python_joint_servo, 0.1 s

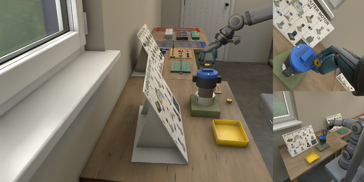R joints 7 -11 -4 122 17 34 -29, 443 -36 207, 0 -1 -100, 99 11 -1, 16, tips 12 25 104, 19 54 106, 3 54 105. Torso joints 574. Base. Camera 573 1120 575, 16 -90 -40, -99 -17 -1
arm.servo_j([0.121, -0.187, -0.078, 2.134, 0.292, 0.596, -0.502])
arm.gripper.move(0.016)
arm.move_thumb(0.012, 0.025, 0.104)
arm.move_index(0.019, 0.054, 0.106)
arm.move_middle(0.003, 0.054, 0.105)
torso.move(0.574)
base.move(0.000, 0.000, 0.000)

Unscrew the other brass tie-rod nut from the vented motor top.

arm.servo_j([0.045, -0.039, -0.292, 1.984, 0.662, 0.922, -1.319])
arm.gripper.move(0.002)
arm.move_thumb(0.015, 0.046, 0.097)
arm.move_index(0.017, 0.038, 0.100)
arm.move_middle(0.004, 0.046, 0.102)
base.move(0.000, 0.000, -0.001)
